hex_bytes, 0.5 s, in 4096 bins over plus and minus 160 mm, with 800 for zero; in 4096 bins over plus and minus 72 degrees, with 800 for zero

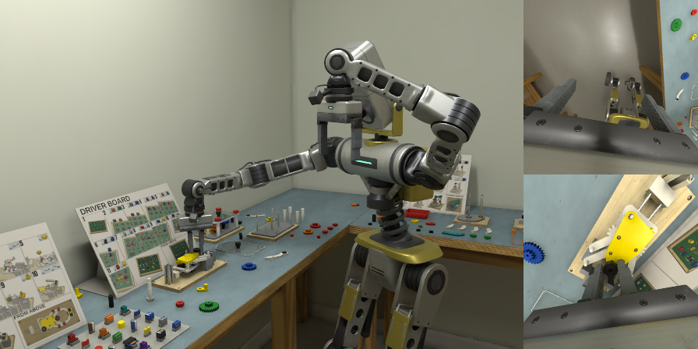R -234 549 1553, 0 100 0, -95 0 -32, 23. L 179 166 1129, 0 100 0, -50 0 87, 110. Base. Camera 629, 0 19 98, 100 2 0

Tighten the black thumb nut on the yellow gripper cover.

80C8087FD7FA7FFE6BFFF800800800800800800000800800800
